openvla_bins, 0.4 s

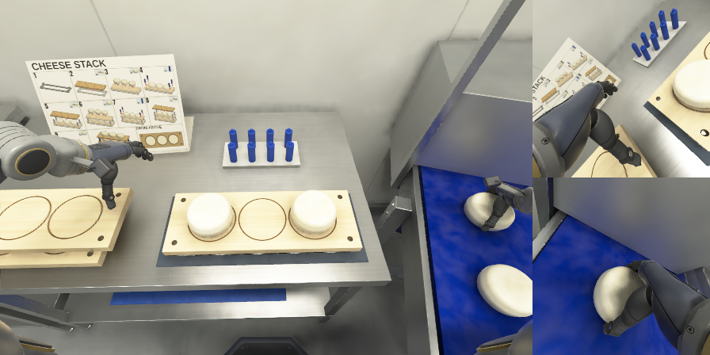R 628 99 733, -2 65 76, 52 -64 56, 96, tips 15 -14 121, 22 109 121, 4 108 123, -13 107 121, -28 104 102. L -312 7 597, 0 62 79, -27 76 -60, 96, tips 15 25 115, 21 -119 116, 5 -120 117, -12 -120 114, -28 -116 93. Base. Head 0 52. Camera 636, 0 -62 -78

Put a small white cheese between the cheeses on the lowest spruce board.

129 112 108 128 127 129 244 128 131 128 128 124 130 128 123 129 128 125 128 128 126 129 129 128 128 128 128 128 255 128 128 128 128 128 128 128 128 128 128 128 128 128 128 128 128 128 128 128 128
